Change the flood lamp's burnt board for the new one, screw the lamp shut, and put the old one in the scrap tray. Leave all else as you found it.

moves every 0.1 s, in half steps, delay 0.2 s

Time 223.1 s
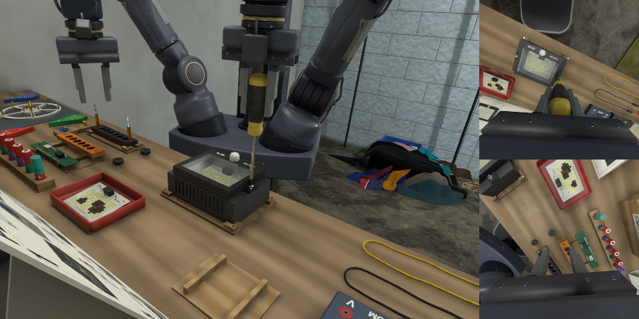C526 R423551423500600500412500453039e416479500 L509540379500600500588500453029e567481431

L502510502502538500500e525528466
L504510501502520500500e524528468
L504510501
hold
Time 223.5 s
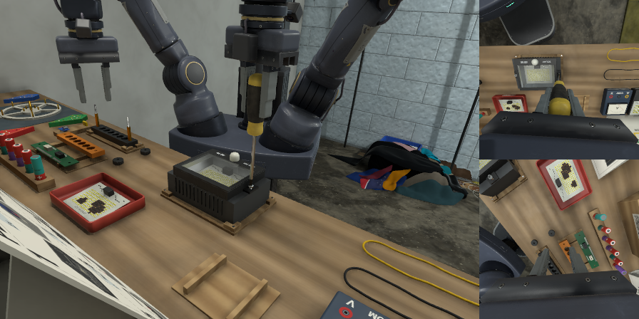C526 R423551423500600500412500453039e416479500 L509540379500600500571500429029e571485427

L502510502500502500500
hold
hold
L504500501
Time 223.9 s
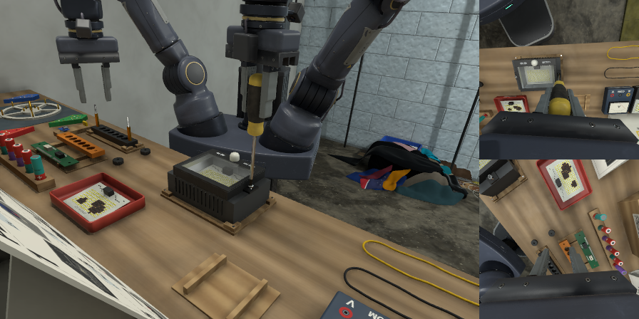C526 R423551423500600500412500453039e416479500 L509540379500600500570500429029e571485427

L504490501502492500500
L504488501502454500500
L503490503500412500500
L501496506498390500500
L501498506500386500500
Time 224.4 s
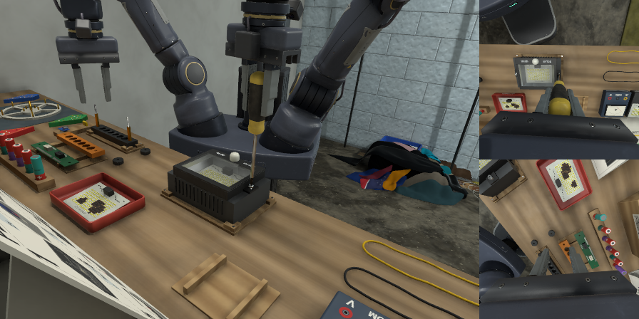C526 R423551423500600500412500453039e416479500 L509539379500600501584501446029e570484428

L501498504500388500500
L500498502500386500500
L501498504500386500500e493494508
L501498504500386500500
